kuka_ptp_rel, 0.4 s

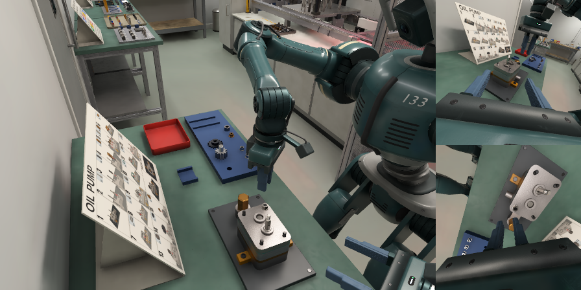R joints 112 15 -104 94 -69 81 125, 432 -10 149, 0 0 -100, 77 64 0, 20. L joints 61 92 -87 123 8 32 -120, 395 220 138, 45 -88 -13, -89 -45 -1, 75. Torso joints 370. Base. Camera 725 446 631, -29 -76 -57, -93 37 -2

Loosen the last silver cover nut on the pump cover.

R: PTP_REL {A1 -3.09, A2 -4.32, A3 -2.56, A4 -3.54, A5 -1.64, A6 -3.66, A7 8.69}
L: PTP_REL {A1 -0.01, A2 0.01, A3 0.00, A4 -0.07, A5 0.02, A6 0.09, A7 0.00}
